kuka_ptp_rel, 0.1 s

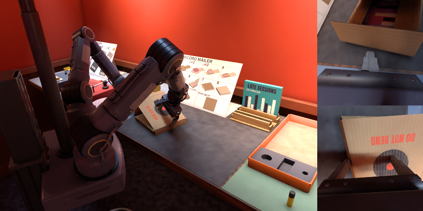R joints -11 51 16 95 -3 36 14, 450 78 59, -8 50 -86, -16 85 50, 104. L joints 56 34 19 118 49 31 19, 415 277 22, 45 -60 -66, -89 -40 -24, 0. Torso joints 530. Base. Camera 27 -864 623, 34 83 -43, 91 -41 -6

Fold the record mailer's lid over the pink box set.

R: PTP_REL {A1 -2.12, A2 0.14, A3 -1.59, A4 -0.65, A5 -0.89, A6 0.72, A7 1.77}
L: PTP_REL {A1 -0.46, A2 0.25, A3 0.90, A4 0.74, A5 1.16, A6 -1.46, A7 -0.43}
